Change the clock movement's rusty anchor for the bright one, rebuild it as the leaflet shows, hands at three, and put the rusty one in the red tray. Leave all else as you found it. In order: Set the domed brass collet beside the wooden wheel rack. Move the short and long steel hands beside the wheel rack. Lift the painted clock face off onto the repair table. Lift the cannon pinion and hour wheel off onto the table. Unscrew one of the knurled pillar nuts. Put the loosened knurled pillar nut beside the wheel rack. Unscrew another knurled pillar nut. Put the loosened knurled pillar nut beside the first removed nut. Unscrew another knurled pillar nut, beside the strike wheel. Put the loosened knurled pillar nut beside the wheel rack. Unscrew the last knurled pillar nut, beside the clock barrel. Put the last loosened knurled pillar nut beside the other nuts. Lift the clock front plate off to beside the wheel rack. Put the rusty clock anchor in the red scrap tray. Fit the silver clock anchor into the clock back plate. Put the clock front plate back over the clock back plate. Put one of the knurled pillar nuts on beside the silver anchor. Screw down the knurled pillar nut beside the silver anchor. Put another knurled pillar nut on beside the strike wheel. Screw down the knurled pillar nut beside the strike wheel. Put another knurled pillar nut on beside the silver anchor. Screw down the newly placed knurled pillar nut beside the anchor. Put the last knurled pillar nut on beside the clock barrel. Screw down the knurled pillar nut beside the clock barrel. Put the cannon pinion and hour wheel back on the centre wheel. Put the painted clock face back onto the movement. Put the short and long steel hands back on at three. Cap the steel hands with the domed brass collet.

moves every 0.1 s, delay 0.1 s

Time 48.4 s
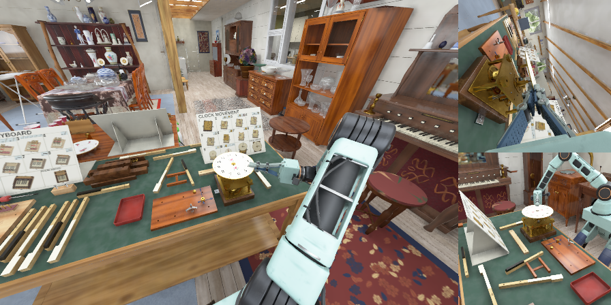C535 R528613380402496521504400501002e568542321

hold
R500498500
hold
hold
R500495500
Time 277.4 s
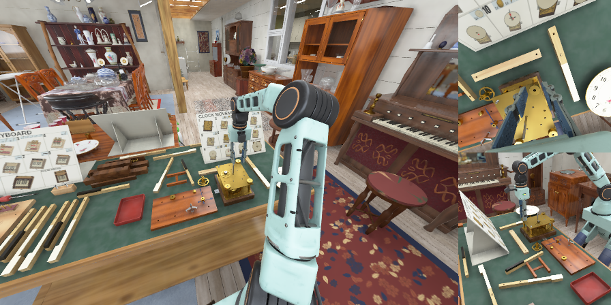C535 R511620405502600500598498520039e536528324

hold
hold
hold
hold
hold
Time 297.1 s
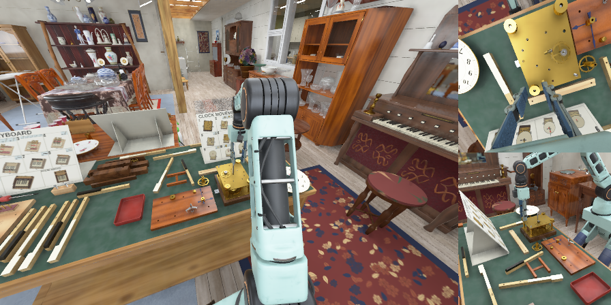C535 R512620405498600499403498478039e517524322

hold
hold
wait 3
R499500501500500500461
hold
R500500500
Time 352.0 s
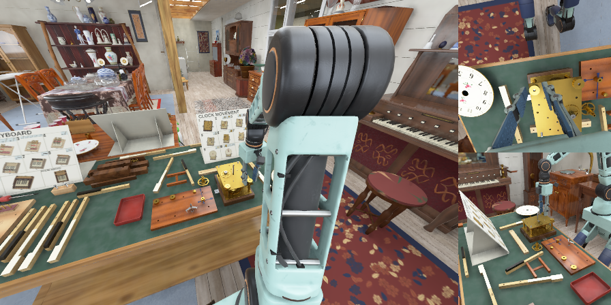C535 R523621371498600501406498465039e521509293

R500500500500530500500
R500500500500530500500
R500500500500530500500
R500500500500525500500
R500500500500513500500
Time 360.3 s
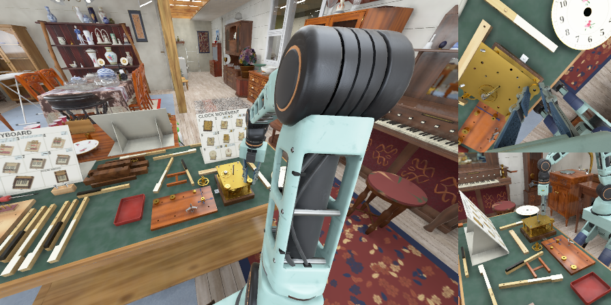C535 R522620371501600499594499467028e525509294

hold
hold
hold
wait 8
R500500500500505500500
R500500500500517500500
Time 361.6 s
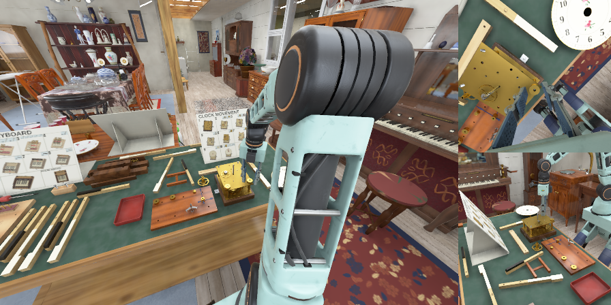C535 R522620371501600499594499466039e525509294

R500500500500526500500
R500500500500529500500
R500500500500530500500
R500500500500530500500
R500500501500530500500
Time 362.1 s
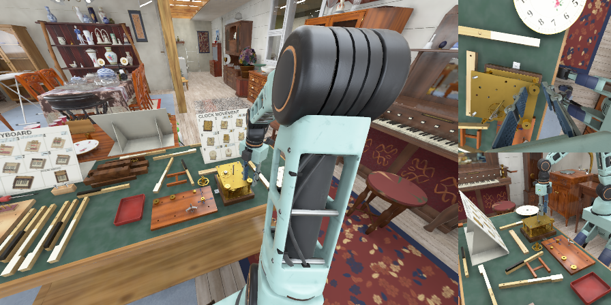C535 R522620371501600499570499428039e524509294

R500500501500531500500
R499500500500530500500
R500500500500530500500
R500500500500530501500
R500500500500530501500
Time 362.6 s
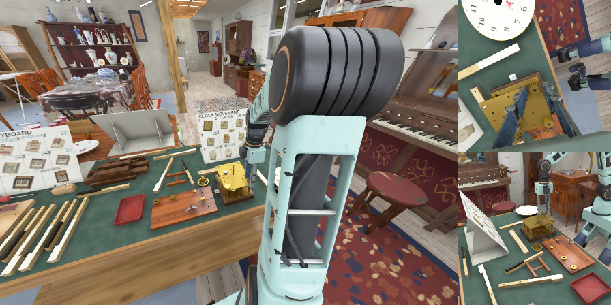C535 R522620372500600499513499401039e523509294

R500500500500530500500
R500500500500530500500
R500500500500530500500
R501500500500530500500
R500500500500530500500
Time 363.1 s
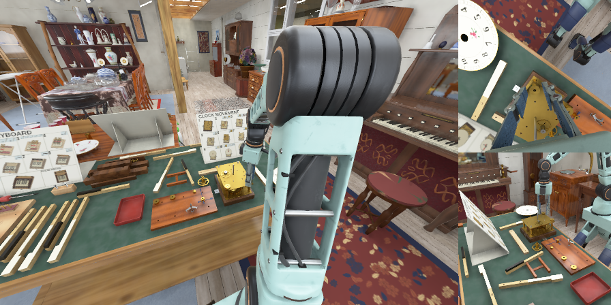C535 R523620372499600500456499410039e522509293

R500500500500530500500
R499500500500530500500
R500500500500530500500
R500500500500530501500
R500500501500530501500
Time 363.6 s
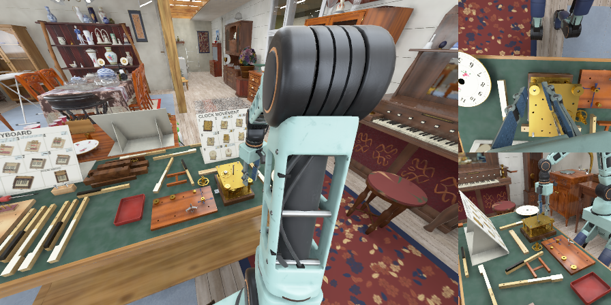C535 R523620371498600500414499449039e521509293

R500500501500530500500
R500500500500530500500
R501500500500530500500
R500500500500530500500
R499500500500530500500
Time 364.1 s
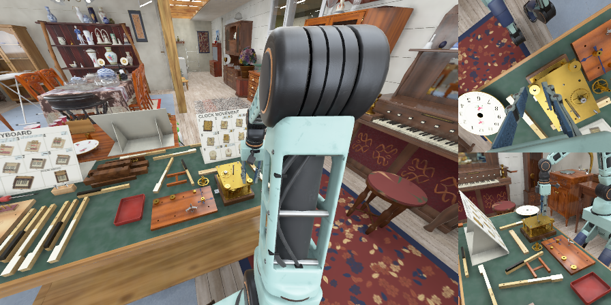C535 R524620371498600502400498504039e520509293

R499500500500525500500
R500500500500514500500
hold
hold
R500500499
hold
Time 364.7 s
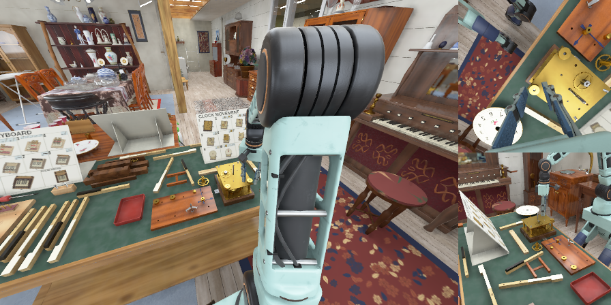C535 R523620371499600502406498534039e519509293

hold
hold
R500500500500500500461
hold
hold
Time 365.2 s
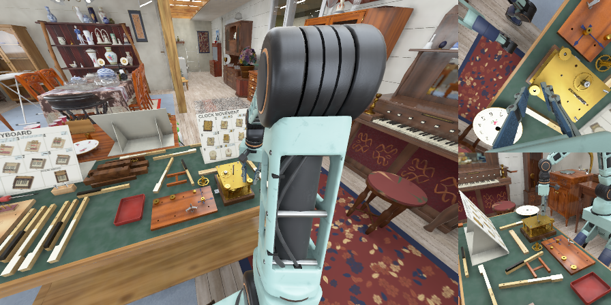C535 R524620371499600502406498533027e519509293

hold
hold
hold
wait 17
R500500500500494500500
R500500500500478500500
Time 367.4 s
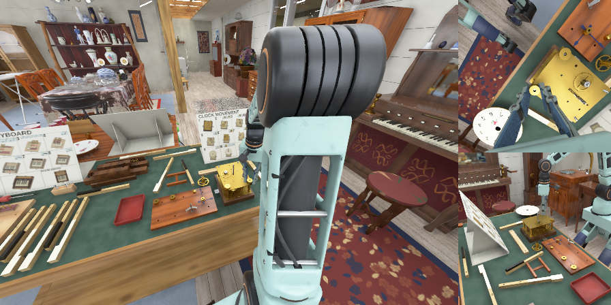C535 R524620371499600502406498533025e519509293

R500500500500466500500
R500500500500462500500
R500500500500461500500
R500500500500461500500
R500500500500462500500
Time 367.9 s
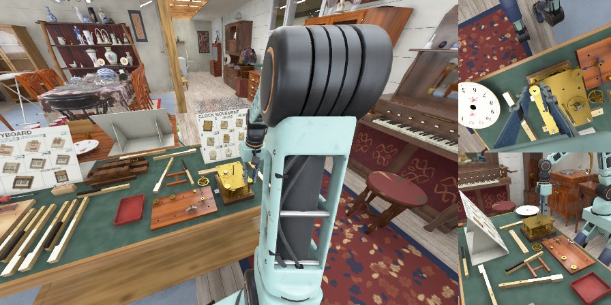C535 R524620371498600501403498474025e520509293

R500500500500462499500
R500500500500461499500
R500500500500461499500
R500500500500461500500
R500500500500461500500
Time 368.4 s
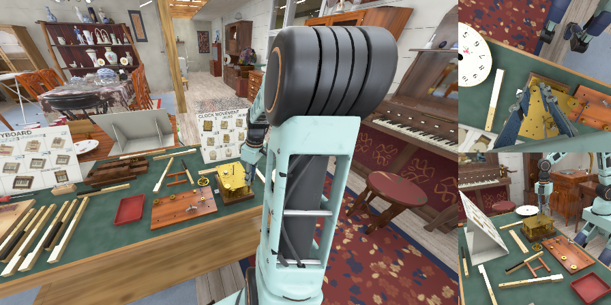C535 R523620372498600499446499416025e521509293

R500500501500461500500
R500500501500461500500
R500500500500461500500
R500500500501460500500
R500500500501460500500
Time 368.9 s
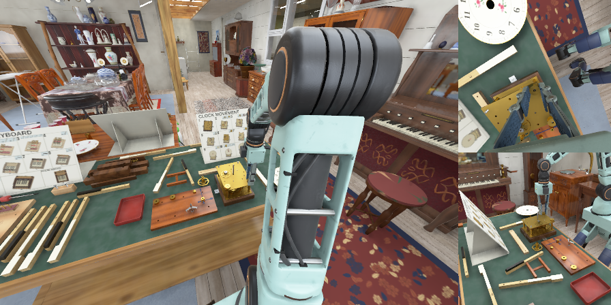C535 R522620372499600498517498401025e523509294

R500500500500461499500
R500500500500461499500
R500500500500461500500
R500500500500461500500
R500500500500467500500
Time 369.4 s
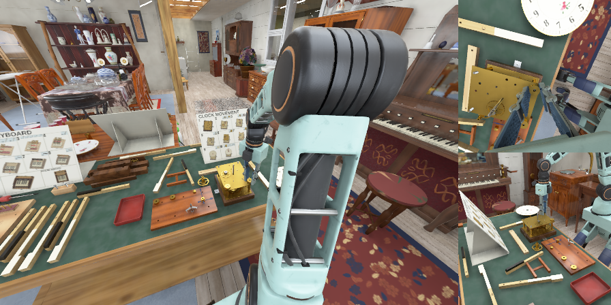C535 R522620371501600499575498434025e524509294

R500500500500483500500
R500500500500495500500
hold
hold
hold
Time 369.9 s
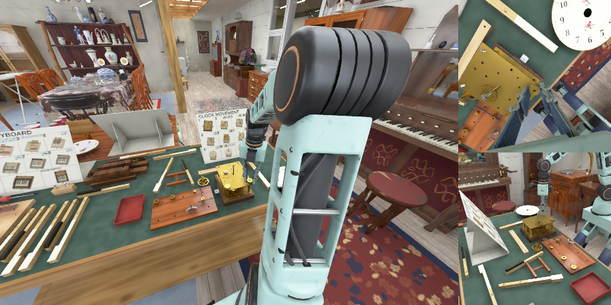C535 R522620371501600499594498467025e525509294

R500499500
hold
R500500500
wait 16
R500500500500500500515
R500500500500500500514
hold
hold
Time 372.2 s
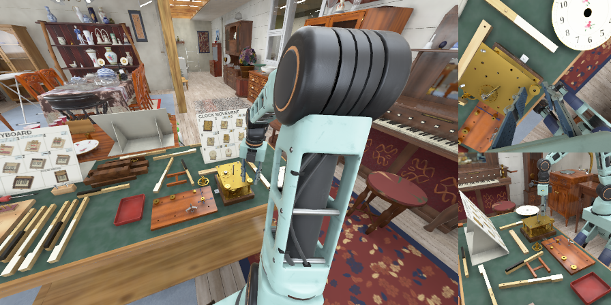C535 R522620371501600499594499467038e525509294

hold
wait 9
R500500500500504500500
R500500500500515500500
R500500500500526500500
R500500500500530500500
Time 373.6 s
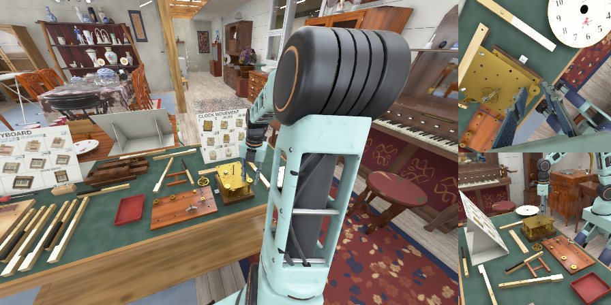C535 R522620371501600499591499458039e525509294

R500500500500530500500
R500500500500530500500
R500500500500530500500
R500500499500530500500
R500500499500530500500
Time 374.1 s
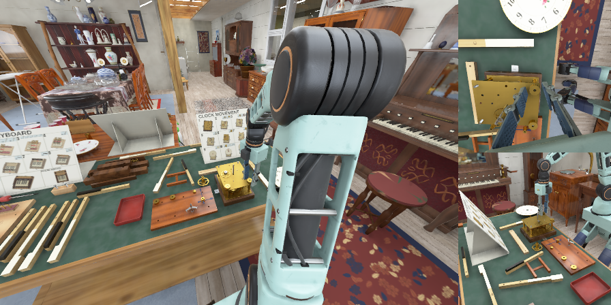C535 R522620372500600499552499415039e523509294

R500500500500531500500
R500500500500530500500
R500500500500530501500
R500500500500530501500
R500500501500530500500
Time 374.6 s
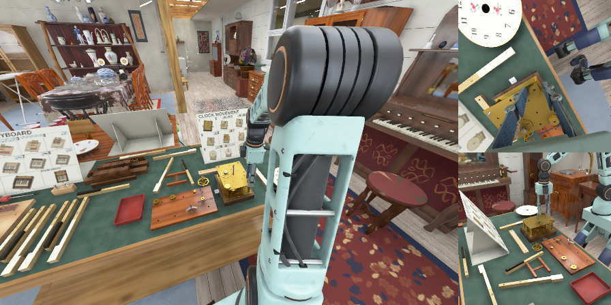C535 R523620372499600499497499400039e522509293

R500500501500530500500
R500500500500530500500
R500500500500530500500
R499500500500530500500
R500500500500530500500
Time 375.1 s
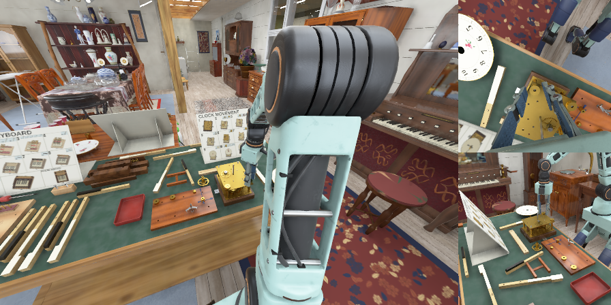C535 R523620372498600500442499418039e521509293

R500500500500530500500
R500500500500530500500
R500500500500530501500
R500500500500530501500
R501500500500530500500
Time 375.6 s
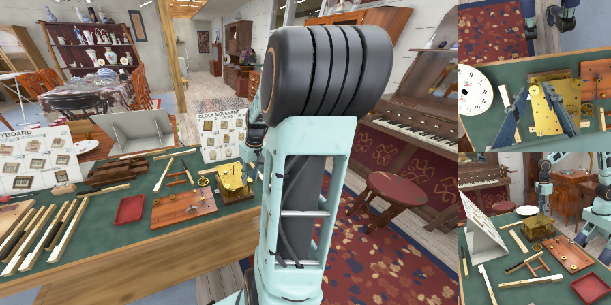C535 R523620371498600501409499458039e520509293

R500500500500530500500
R500500500500530500500
R500500500500530500500
R500500500500526500500
R500500500500514500500
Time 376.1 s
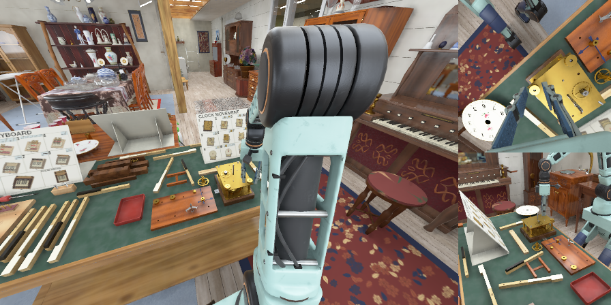C535 R524620371499600502402498521039e519509293

R499500500500504500500
hold
R500500500
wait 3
R500500500500500500461
hold
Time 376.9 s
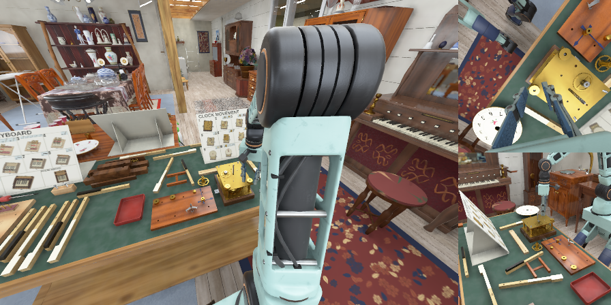C535 R523620371499600502406498533039e519509293

hold
hold
hold
hold
hold
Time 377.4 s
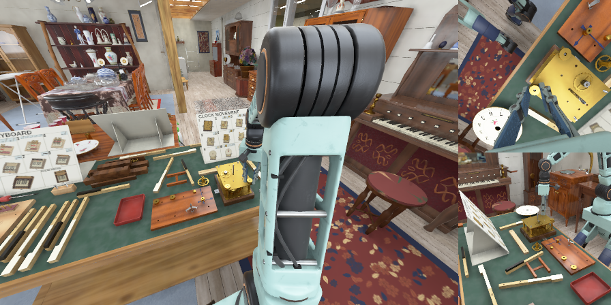C535 R524620371499600502406498533025e519509293

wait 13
R500500500
hold
hold
R500500500500495500500
R500500500500480500500
R500500500500467500500
R500500500500462500500
R500500500500462500500
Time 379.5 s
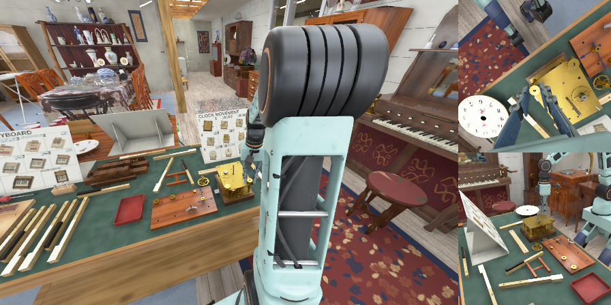C535 R524620371498600502400498498025e519509293

R500500500500461500500
R500500500500461500500
R500500500500461500500
R500500500500461500500
R500500500500461499500
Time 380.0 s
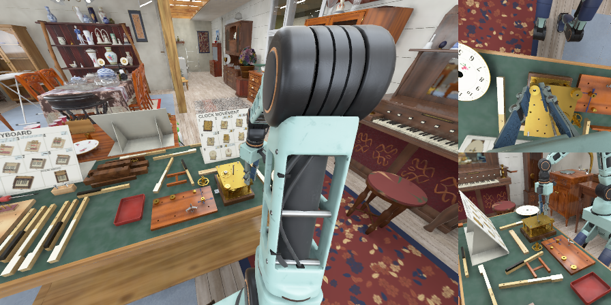C535 R523620371498600500428498431025e521509293

R500500500500461499500
R500500500500461500500
R500500500500461500500
R500500500500461500500
R500500500500461500500
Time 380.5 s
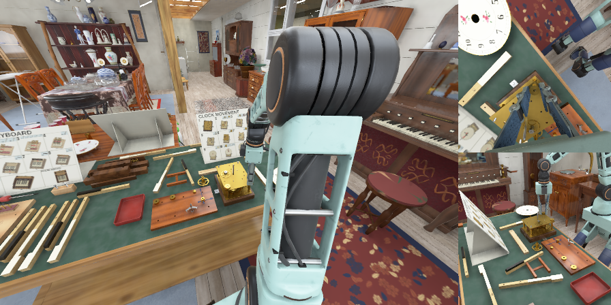C535 R523620372499600498494498400025e522509294

R500500500500461500500
R500500500501461500500
R500500500501461500500
R500500501500461500500
R500500501500461500500
